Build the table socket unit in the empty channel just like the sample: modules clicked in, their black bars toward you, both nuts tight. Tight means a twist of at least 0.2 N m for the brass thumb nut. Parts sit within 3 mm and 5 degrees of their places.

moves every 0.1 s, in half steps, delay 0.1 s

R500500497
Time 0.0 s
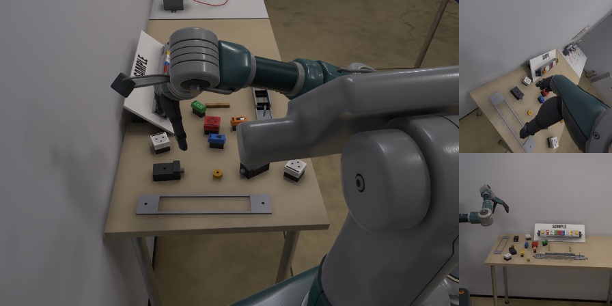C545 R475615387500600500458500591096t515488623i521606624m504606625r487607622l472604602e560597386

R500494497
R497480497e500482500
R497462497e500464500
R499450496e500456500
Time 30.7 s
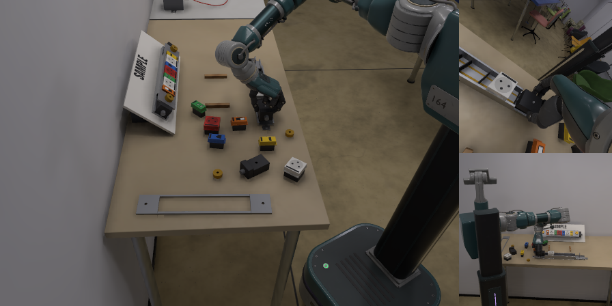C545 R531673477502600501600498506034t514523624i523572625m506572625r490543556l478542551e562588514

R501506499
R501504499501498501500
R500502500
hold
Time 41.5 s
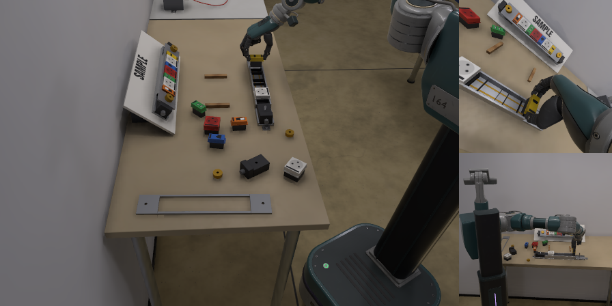C545 R527665539498600500400498495039t516520624i524574625m506574625r490543556l478541551e623580522

R500512497
R500512497
R500510497
R499510499t503532490i499483496m499483494
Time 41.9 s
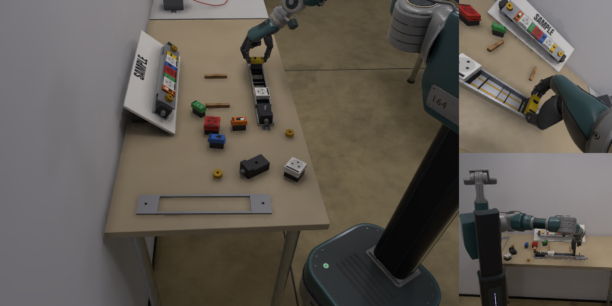C545 R527668539498600500400498495039t515520624i524574625m506574625r490543556l478541551e622581522

R500508500
R500508500t503533490
R499510499
R500508497
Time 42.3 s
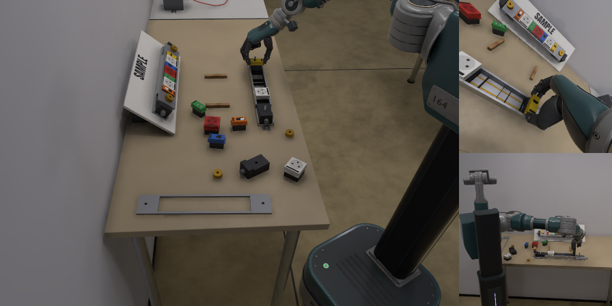C545 R527669539497600500400497495039t515520624i524574625m506574625r490543556l478541551e622582522

R500504494
R500504494
R500504494t503532490i498484496m500484494
R499504496
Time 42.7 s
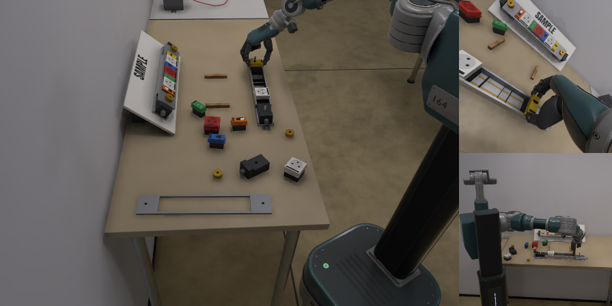C545 R527670539497600500400497495039t515520624i524574625m505574625r490543556l478541551e622582522

R499506499
R499510499
R499514499
R500516497
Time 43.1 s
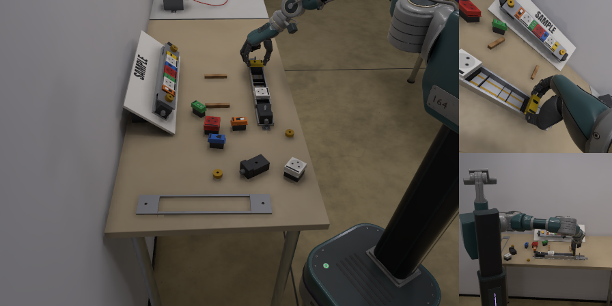C545 R527671539497600500400497495039t515519624i524573625m506574625r490543556l478541551e621583522

R500520497t503534490
R500524497
R500518497t503535489i499483497m500483495
Ri498483496m500484495
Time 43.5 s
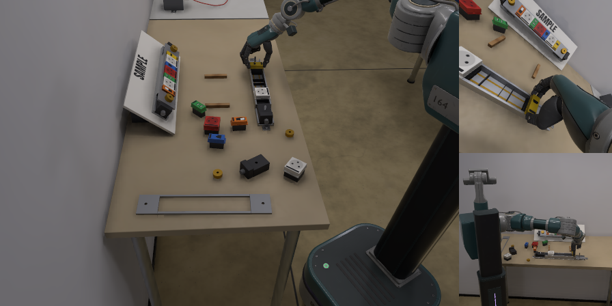C545 R527673539497600500400497495039t515519624i524573625m506574624r490543556l478541551e621584522

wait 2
Rt502525494i499488497m500489497
R500512497t500507499i500496499m500497499
R500510497t500499500i500501500m500501500
R500508497t500499500i500501500m500502500
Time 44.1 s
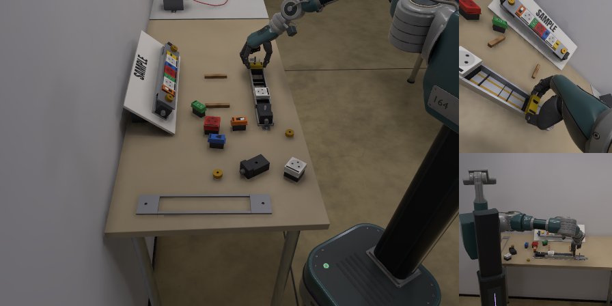C545 R527673539497600500400497495041t515518624i524573625m506574624r490543556l478541551e620584522

Rt500499500i500502500m500503500
R501502496t500498500i500503500m500503500
R501492496t500494500i500507500m500506500r500499502l500499501e507506499
R500478492501498501500t500490500i500511500m500509501r500498504l500499503
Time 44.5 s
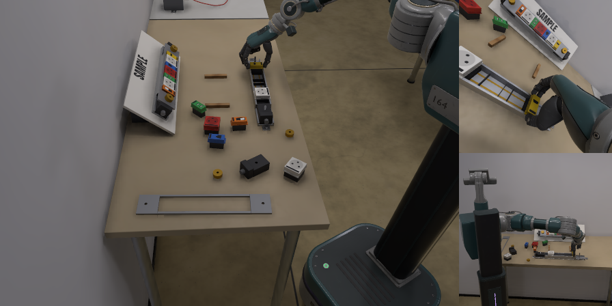C545 R527673539498600500400498495046t515516624i524576625m506577624r490543556l478541551e620584522

R500464477501490501500i500508500m500506501r500497505
R502460459500482500500t500497500i500503500r500499506l501499505
R498468435500470500500r500500504
R495478411500456500500t500502500r500501503l500500503e503518500
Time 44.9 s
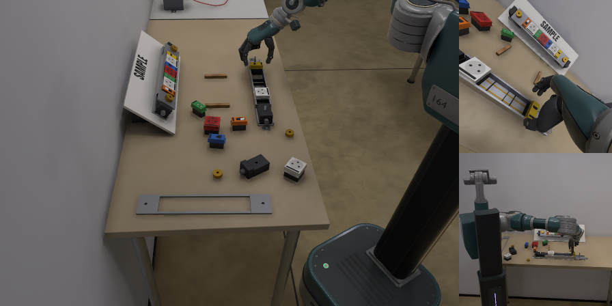C545 R527666533497600500401497486062t515508624i524585625m506584625r490541562l478540556e623581522

R494490390499444499500r500500502l500500502e494530503
R494496378499438499500e479532507
R491500373500434500500r500499501e464526509
R491502370500434500500r500499501l501500501e449520510
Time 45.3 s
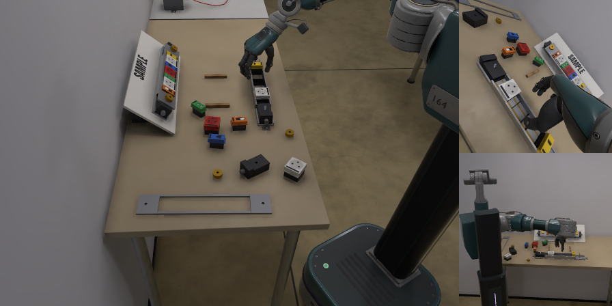C545 R526664509498600499416498446060t515509624i524585625m506584625r490541565l478540558e623585522

R493502371500434497500e438518510
R491498373500434497500e422520508
R490498371500434500500e411514505
R490498368500434500500e398508501
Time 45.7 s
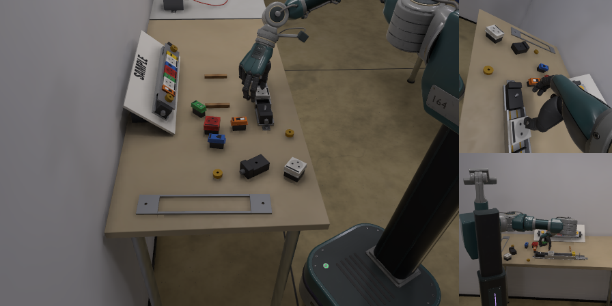C545 R524664482499600499452499412060t515509624i524585625m506584625r490540566l479540559e610588524

R494496367500436500500e387508492
R496498366500436500500e379506483
R497496367500434500500e365500469
R497498370501436499500e361498456
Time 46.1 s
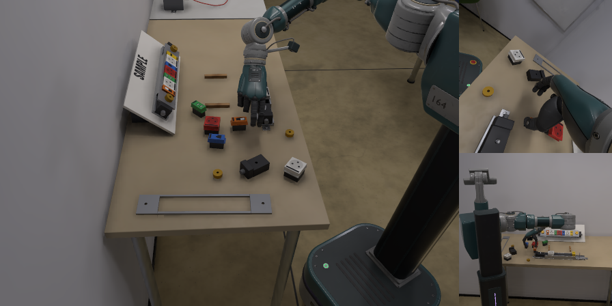C545 R523664453499600499499499400060t515509624i524585625m506584625r490540566l479540559e586589523

R497500378500440500500
R498502391500444500500
R498506411500454500500
R499512432500466500500
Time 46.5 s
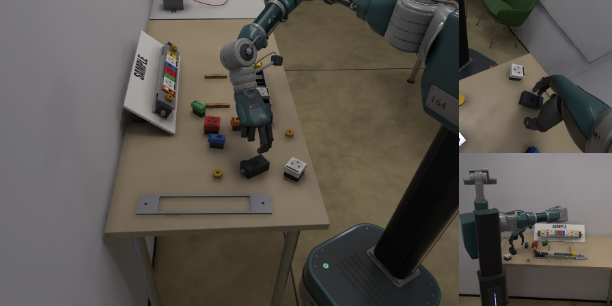C545 R522664428500600500542500409060t515509624i524585625m506584625r490540566l479540559e557589511

R501516460499480501500
R502516482497490500500
R503510494
R504502499500500500500
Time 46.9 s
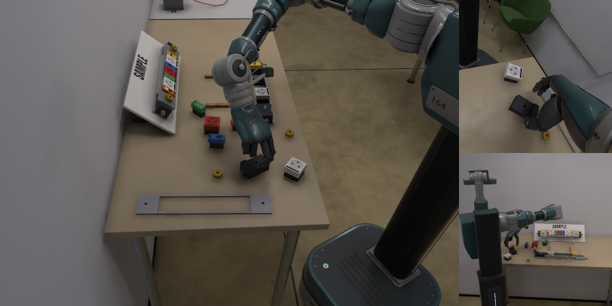C545 R521668421500600500554499416060t515509624i524585625m506584625r490540566l479540559e546589503

R503498500
hold
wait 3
R504500501
hold
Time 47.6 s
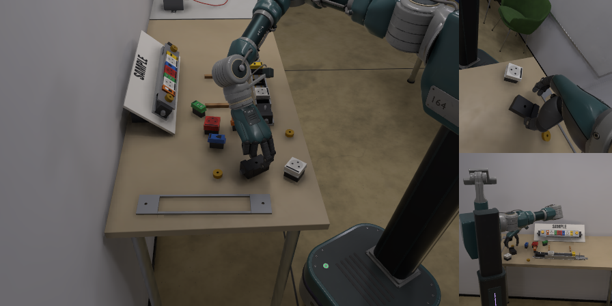C545 R521668421500600500554500416060t515509624i524585625m506584625r490540566l479540559e545589502

hold
hold
R501510501t500501500i500499500m500499500
R503524503
R500536503
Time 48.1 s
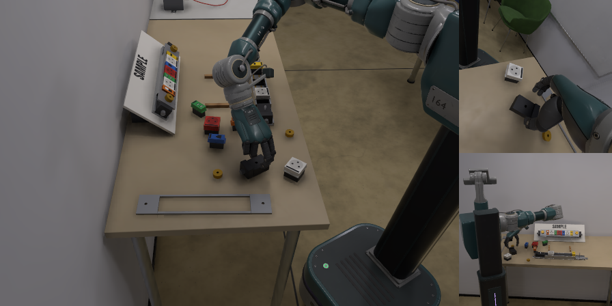C545 R521669421500600500554500416060t515509624i524584625m506584625r490540566l479540559e546589502

R499540501
R500534500
R504522499
R504510499
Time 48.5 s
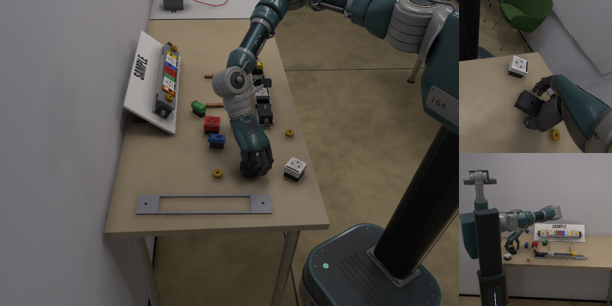C545 R521677422501600500554500416059t515510624i524584625m506584625r490540566l479540559e543591500

hold
hold
hold
Rt500507500i500494500m500494500
Rt500512500i500488500m500489500
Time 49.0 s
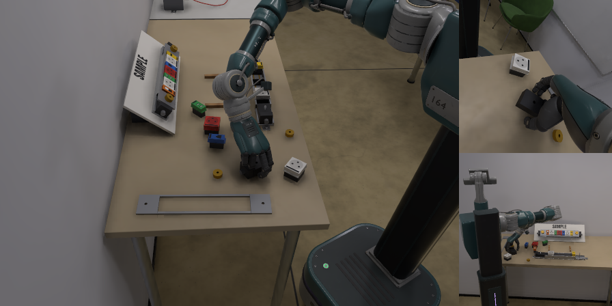C545 R521678422500600500554500416058t515510624i524584625m506583625r490540566l479540559e543591500

Rt500512500i500488500m500488500
Rt500510500i500489500m500490500
Ri499497500m500497499
Rt501519495i498493498m500492496r500501498l500500498
